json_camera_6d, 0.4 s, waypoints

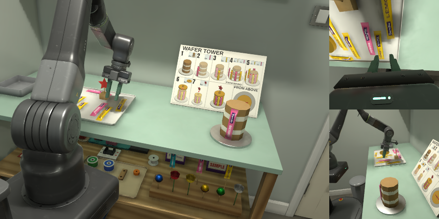R -225 -56 1097, -27 94 23, 95 29 -8, 30. Base. Camera 561, 9 -88 -46
{"arm": {"position": [-0.225, -0.056, 1.097], "rotation": [0.142, -0.197, 0.970, 0.953, 0.294, -0.080], "gripper": 0.030}, "base": [0.000, 0.000, 0.000]}

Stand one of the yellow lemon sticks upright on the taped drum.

{"arm": {"position": [-0.257, -0.051, 1.119], "rotation": [0.179, -0.146, 0.973, 0.978, 0.131, -0.160], "gripper": 0.030}, "base": [0.000, 0.000, 0.000]}
